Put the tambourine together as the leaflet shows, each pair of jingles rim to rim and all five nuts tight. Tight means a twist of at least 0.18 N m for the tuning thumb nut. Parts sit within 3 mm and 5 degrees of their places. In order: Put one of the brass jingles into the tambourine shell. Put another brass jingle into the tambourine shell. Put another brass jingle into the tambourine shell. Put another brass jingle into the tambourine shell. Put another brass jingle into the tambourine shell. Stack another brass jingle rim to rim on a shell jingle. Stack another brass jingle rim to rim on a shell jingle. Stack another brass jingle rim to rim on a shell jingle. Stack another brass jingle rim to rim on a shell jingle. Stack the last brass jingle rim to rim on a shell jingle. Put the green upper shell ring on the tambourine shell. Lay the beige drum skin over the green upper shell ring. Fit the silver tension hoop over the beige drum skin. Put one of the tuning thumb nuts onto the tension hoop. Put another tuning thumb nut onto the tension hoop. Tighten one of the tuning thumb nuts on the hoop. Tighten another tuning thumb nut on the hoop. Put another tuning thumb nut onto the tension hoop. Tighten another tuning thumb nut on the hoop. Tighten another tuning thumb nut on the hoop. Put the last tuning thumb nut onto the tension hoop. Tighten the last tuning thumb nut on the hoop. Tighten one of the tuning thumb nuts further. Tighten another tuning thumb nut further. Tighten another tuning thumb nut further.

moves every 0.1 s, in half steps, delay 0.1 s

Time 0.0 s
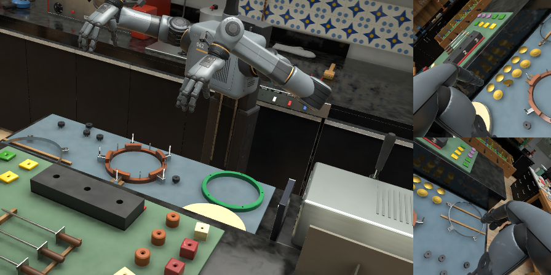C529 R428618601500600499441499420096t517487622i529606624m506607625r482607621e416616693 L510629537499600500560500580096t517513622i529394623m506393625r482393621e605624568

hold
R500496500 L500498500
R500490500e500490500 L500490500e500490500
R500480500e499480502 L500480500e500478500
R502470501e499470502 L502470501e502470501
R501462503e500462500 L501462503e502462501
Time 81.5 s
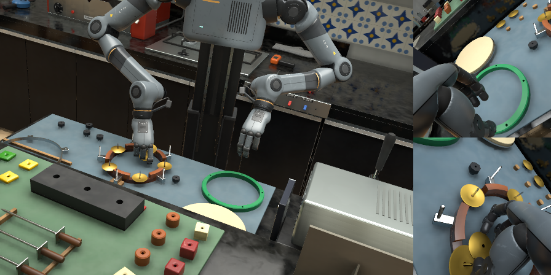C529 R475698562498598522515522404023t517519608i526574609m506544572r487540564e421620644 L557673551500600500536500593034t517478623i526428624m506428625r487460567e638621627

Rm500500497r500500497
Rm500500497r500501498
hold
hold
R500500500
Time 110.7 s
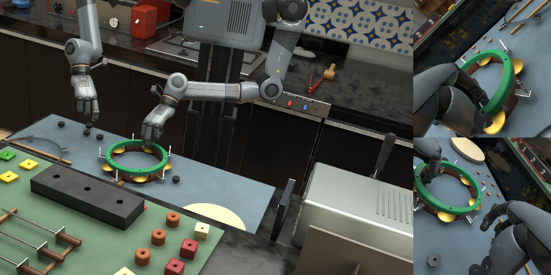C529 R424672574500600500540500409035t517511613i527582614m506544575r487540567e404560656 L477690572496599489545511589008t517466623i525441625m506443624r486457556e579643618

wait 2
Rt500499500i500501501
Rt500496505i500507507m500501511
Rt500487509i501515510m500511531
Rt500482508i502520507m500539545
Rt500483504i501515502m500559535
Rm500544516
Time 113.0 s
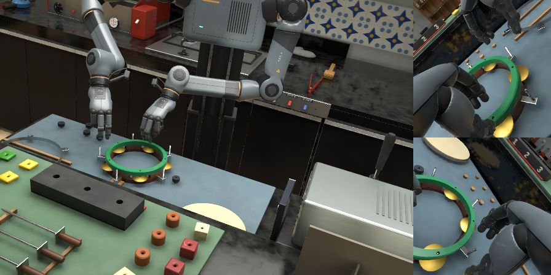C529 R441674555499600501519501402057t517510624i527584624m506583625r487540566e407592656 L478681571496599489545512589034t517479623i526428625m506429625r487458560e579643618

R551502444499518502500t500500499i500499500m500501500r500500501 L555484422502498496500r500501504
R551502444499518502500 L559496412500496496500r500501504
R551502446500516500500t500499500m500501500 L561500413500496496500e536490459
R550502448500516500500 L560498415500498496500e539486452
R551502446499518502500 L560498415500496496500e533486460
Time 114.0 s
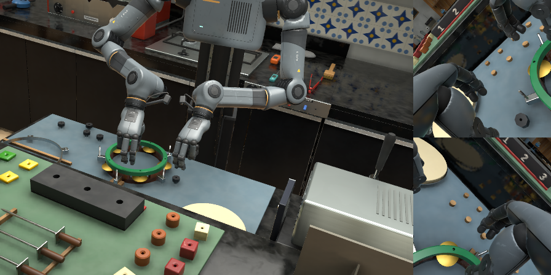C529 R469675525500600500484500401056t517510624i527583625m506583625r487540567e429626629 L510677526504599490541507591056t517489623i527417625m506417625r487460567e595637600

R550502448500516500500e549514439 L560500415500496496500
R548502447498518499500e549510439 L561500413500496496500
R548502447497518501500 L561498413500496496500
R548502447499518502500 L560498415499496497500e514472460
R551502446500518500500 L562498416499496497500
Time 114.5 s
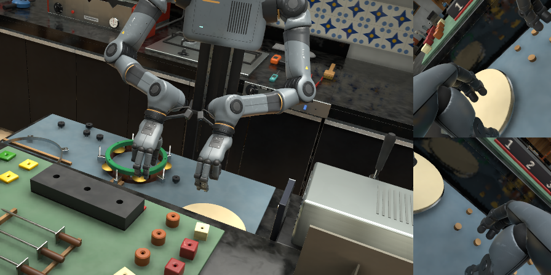C529 R483676510499600500468500405056t517510624i527583625m506583625r487540567e444631612 L527677502508599491538505592056t517489623i527417625m506417625r487460567e599632590

R551504446498518499500 L562498416500496496500
R550506448497518501500 L561498413500498496500
R544512452499516502500 L558500414500498496500
R539524456500516500500 L559504417500496496500
R531534466498516499500 L553518425499496497500
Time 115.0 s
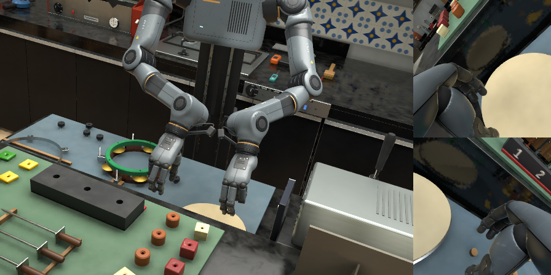C529 R496678496499600500452500412056t517510624i527583625m506583625r487540567e462628596 L545677479512599492536503593056t517489623i527417625m506417625r487460567e599623578

R521538477498514499500 L540542441499498497500
R513536486498508499500 L526552461497498497500
R508528493498504499500 L514546478497498497500
R503516497500504500500 L507530490
R500506500
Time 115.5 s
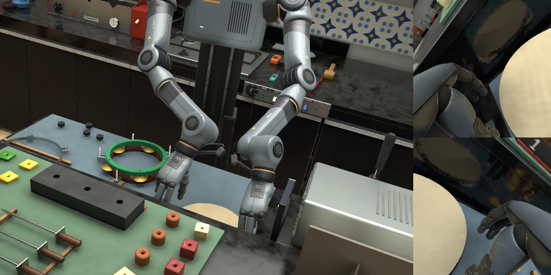C529 R502688489500600500443500418056t517510624i527583625m506583625r487540567e475624590 L555687464515598492533502594056t517489623i527417625m506417625r487460567e589617570

hold
L501502503
hold
R500508500497500501500 L499512502
R502524501 L501528503502498501500
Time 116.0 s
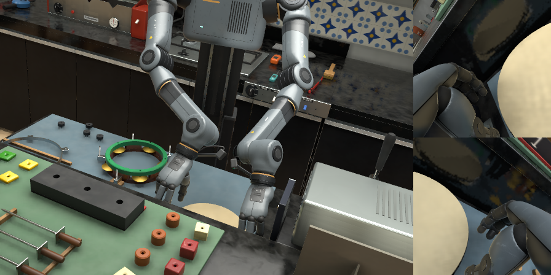C529 R502688489500600500442500418056t517510624i527583625m506583625r487540567e476624589 L555689464516598491533503594056t517489623i527417625m506417625r487460567e588616570

R502534501 L503536503
R502532501 L501536503
R503524499 L497526501
R505512498 L495514502
R505504498 L494506504
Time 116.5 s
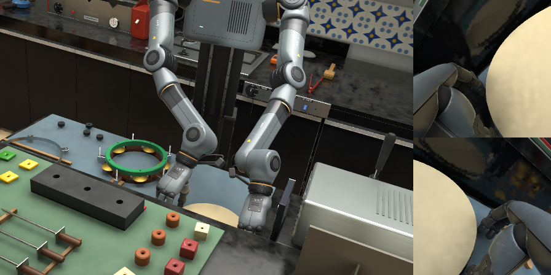C529 R503696489499600499442499418056t517510624i527583625m506583625r487540567e480623589 L555698464515599492532502595056t517489623i527417625m506417625r487460567e580615569

R508502497 L491500505
R508500497 L491498505
hold
Lt502500501
Rt503500500 Lt503500501
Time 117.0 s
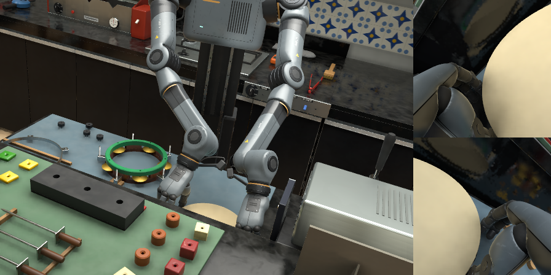C529 R504697489499600499442499418056t515511624i527583625m506583625r487540567e482622588 L555698465516598492532502595056t515489623i527417625m506417625r487460567e580616570

Li500501500
R507498499t504500500
L492500503t504500500
R508490497 L492492503
R507476499498498499500t505500500 L492478503
R507460499 L491460505500500500500
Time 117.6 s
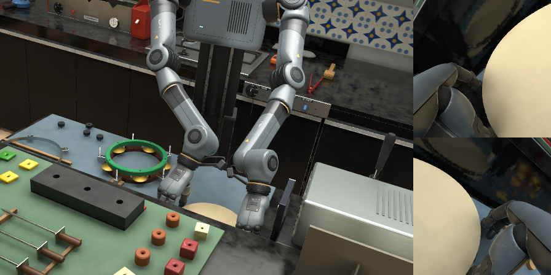C529 R504695489499600499442499418056t515510623i527583625m506583625r487540567e480622589 L555696465516598493532502595056t516489624i527417625m506417625r487460567e583617570

R508444497498498499500e474500499 L491444505500498500500t504500500
R501436503500496500500t505500501 L487438514499496502500
R488434512500492500500t506500501 L478438530499494502500t505500500e546512514
R472448527501490498500e435518523 L464452550502492501500i500502500e539520522
R459472543501490498500t506501500e424522538 L450474567502490501500
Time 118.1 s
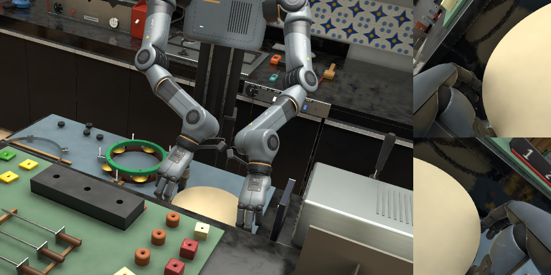C529 R500680491498600499447498415056t516510624i527583625m506583625r487540567e468625592 L552682471517598493528502596056t516490624i527417625m506417625r487460567e595620574

R451490555499490497500e427524550 L440490576499490502500t505500500
R448496558499490497500t507501500 L436496579499490502500
R449496556501490498500 L438498580502490501500
R451498555500490500500 L441498579502490501500
R453498556500490500500 L441498579502490501500
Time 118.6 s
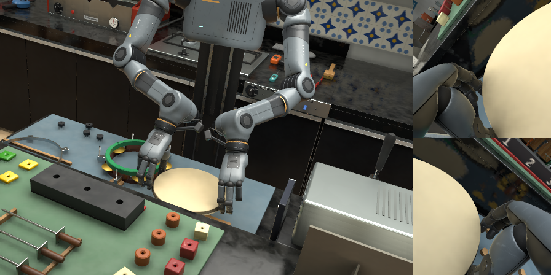C529 R485679505499600498454498411056t516511624i527583625m506583625r487540567e452630604 L539680489517598494519502598056t516490623i527417625m506417625r487460567e595627582

R450498557501490498500 L439500578502490501500
R450498557501490498500 L438498580499490502500t506500500
R450498557501492498500e444488561 L437498581499490502500
R450496557501492498500t507501500 L438498580502490501500e475516522
R450496557501490498500 L438496580502490501500e481504507
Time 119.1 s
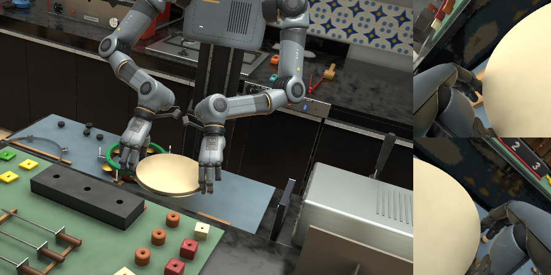C529 R468679522498600499464498407056t516511623i527583625m506583625r487540567e433628625 L524681511518598496509502600056t516490623i527417625m506417625r487460567e589635592

R451498555499490497500 L439496578499490502500t506499501e485498495
R453500556499492497500 L439498578499490502500i500502499e480498495
R452498557501492498500 L439498578502490501500e465506509
R452496557501490498500t507500501 L438496580502490501500e455510522
R452498557501490498500i500498500 L438498580502490501500i500502500e451510526
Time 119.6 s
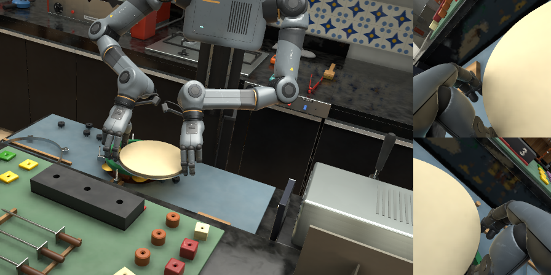C529 R453679537499600498473498404056t517511624i527584625m506583625r487540567e420619643 L509680532518598498499502600056t517490624i527417624m506417625r487460567e583636594

R452500557501492498500 L436498579499490502500t506499500e451508526
R457506551501492498500t507501500 L442504570499492502500
R469516541501492498500 L453514560501492503500
R481526527 L466524542501494503500i500502501
R497532512499498497500 L480528520499496502500
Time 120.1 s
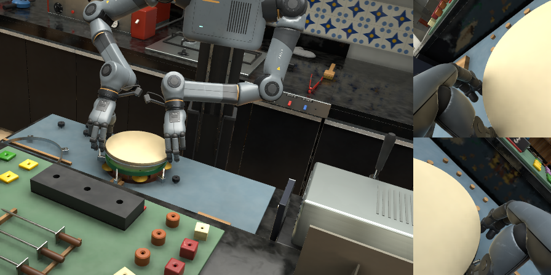C529 R441681549499600499481498402056t517510624i527583625m506583625r487540567e414609654 L498683548518598500492502600056t517490624i527417624m506417625r487460567e574637600

R505526502 L490522507
R511512500 L493510501i500503500
R511502500
hold
Lt506499500
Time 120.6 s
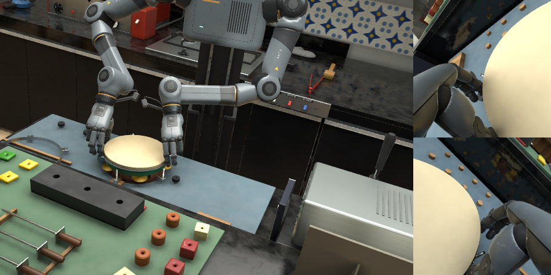C529 R440686550499600498481498402056t517510624i527583625m506583625r487540567e415610655 L497687549518598499491502600056t517490624i527417625m506417625r487460567e572638601

R510500502501502498500 L494496504502500501500
R510504502502502496500t507501500 L494498504503500499500t506499499
R510506502502500495500 L494500504503500499500
R510508502 L494502504503500499500e494496489
R510508502501502498500 L492504503i500503499e497494483
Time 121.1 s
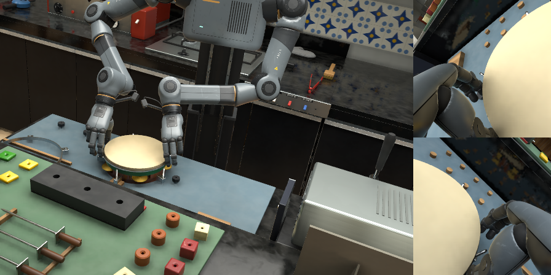C529 R440687550501600500482500402056t517510624i527583625m506583625r487540567e415610655 L497688549520598501492501600056t517490623i527417625m506417625r487460567e572637601

R511510500501502498500 L493506501e498494486
R509510500 L492506503t506499501e497494492
R509508500 L492506503i500502500e495496496
R511506500 L493506501t506498501
R512506499 L493506501i500501500
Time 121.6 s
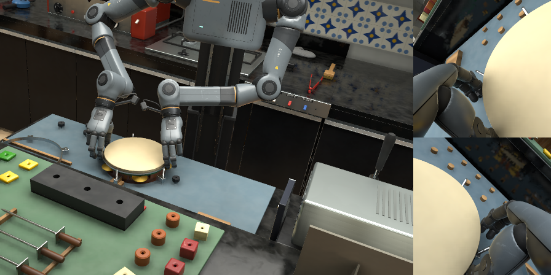C529 R440690551501600501481501402056t517510624i527583625m506583625r487540567e416612655 L497690549520598501492500600056t517490623i527418624m506417625r487460567e572636598

R509504500i500498500
R509502500t507502500 L492498503
hold
Li500502501
Lt505499500
R507500499t507496500i500503500m500504500 L495498502t505504500i500498501m500495500
R503500499i500504500 L500498500t506505500i500497500
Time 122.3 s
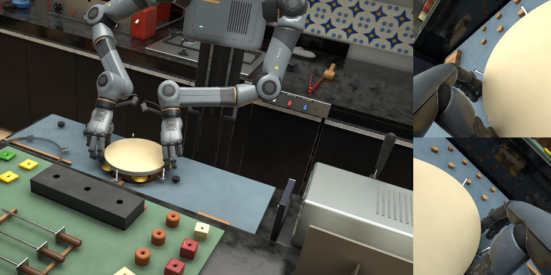C529 R440691551501600500481501402056t517510623i527583625m506583625r487540567e416612655 L497691550520598501492500600056t517489624i527416625m506417625r487460567e572636598

R498498499t507495500i500505500 L504496500t505506500i500497500
R493496501t506496500i500503500 L508494501t505505500
R495484502t504496500i500501500m500501500 L508484501
R499466502t501497500 L504466502t502503500
R499446502t499498500 L502444501t500502500
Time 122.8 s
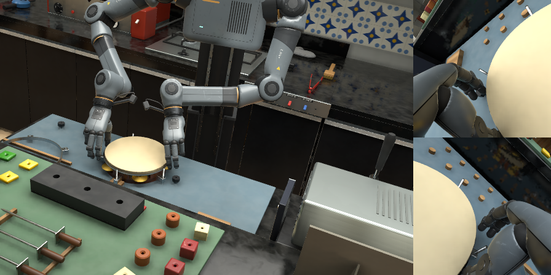C529 R439688550502600500481500402066t523505623i527588625m506587625r487540567e415611655 L499689550519598501492500600066t521495624i527413625m506412625r487460567e574637599

R499428502t496500500 L500426500t497500500
R498416499t495502500 L500416500t496498500
R501410498t496502500e469436495 L500410500t496498500e492490483
R500416500 L500416500e489490480
R500432500 L502430501e487492485
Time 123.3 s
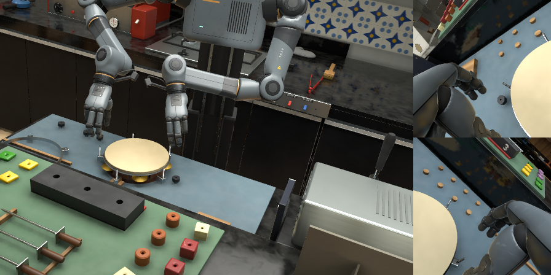C529 R439665551501600500481500402065t517505623i527588625m506588625r487540567e407595656 L498665550519598501492500600066t517495624i527413625m506412625r487460567e573635595

R500454500 L500454500e491494491
R500480500 L500480500
hold
hold
hold
B500500494
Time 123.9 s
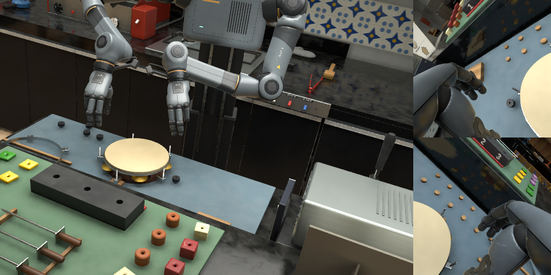C529 R439659551501600500481500402065t517506623i527588625m506588625r487540567e406590655 L499659550520598501492500600065t517495624i527413625m506412625r487460567e572634594

B500500483
B500500469
R497500503 L497500503 B500500457
B500500447
B500500439
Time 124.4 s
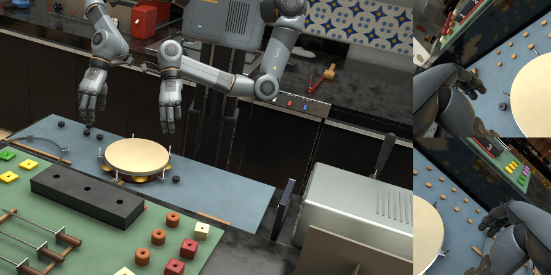C529 R431659558501600500473501404065t517506623i527588625m506588625r487540567e406590666 L490659552519598500500500600065t517495624i527413625m506412625r487460567e567634591

B500500433
R501498503 B500500428
B499500425
L499500502 B499500424
B500500424
